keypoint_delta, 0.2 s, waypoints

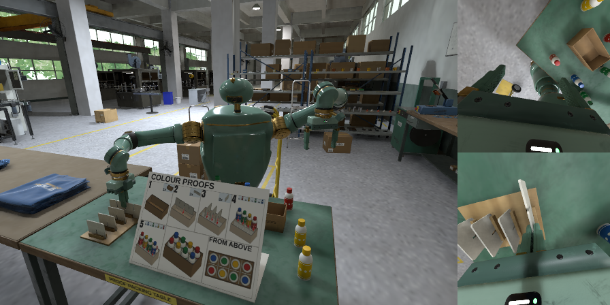R -447 515 897, 0 100 0, 34 0 94, 2. L 372 285 948, 0 100 0, -99 0 -17, 110. Base. Camera 1432, 0 31 95, 100 1 0

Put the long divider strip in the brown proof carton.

R500486500501501503498501495 L500500500
